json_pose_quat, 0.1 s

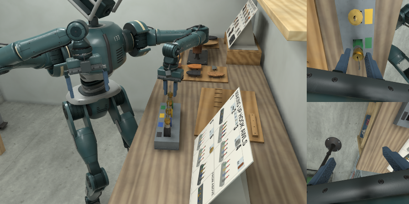R 428 -217 1115, 14 0 -99, 26 97 4, 110. L 345 203 942, 0 0 -100, -84 -54 0, 34. Base. Camera 1298 -543 1565, -72 49 -48, 57 82 -2
{"right": {"position": [0.428, -0.217, 1.115], "rotation": [0.071, 0.131, 0.989, 0.009], "gripper": 0.110}, "left": {"position": [0.345, 0.203, 0.942], "rotation": [0.001, 0.877, -0.480, -0.001], "gripper": 0.034}, "base": [0.000, 0.000, 0.000]}

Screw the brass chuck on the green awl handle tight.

{"left": {"position": [0.345, 0.203, 0.943], "rotation": [0.000, 0.959, -0.284, -0.001]}}
